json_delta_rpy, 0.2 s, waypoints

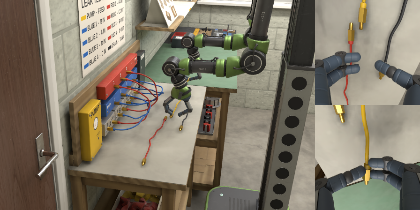R 406 -251 922, 26 -7 -96, 96 -4 27, 4, tips 0 -11 126, 12 10 131, -12 10 130. L 408 197 907, 21 0 -98, -98 -2 -21, 23, tips 0 21 129, 12 -20 131, -12 -20 131. Base. Camera 192 1701 1614, 18 -90 -40, -98 -20 2

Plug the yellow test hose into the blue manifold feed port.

{"right": {"position": {"x": -6.6, "y": -30.0, "z": 0.4}, "rotation": {"roll": -2.1, "pitch": 0.4, "yaw": -1.7}, "grip": 0.00, "thumb": {"thumb_x": 0.0, "thumb_y": 9.4, "thumb_z": -5.0}, "index": {"index_x": 0.0, "index_y": -9.4, "index_z": -5.6}, "middle": {"middle_x": 0.0, "middle_y": -10.5, "middle_z": -6.0}}, "left": {"position": {"x": -0.1, "y": 0.1, "z": -0.1}, "thumb": {"thumb_x": 0.0, "thumb_y": 0.6, "thumb_z": -0.1}, "index": {"index_x": 0.0, "index_y": 0.2, "index_z": 0.2}, "middle": {"middle_x": 0.0, "middle_y": 0.3, "middle_z": 0.2}}}
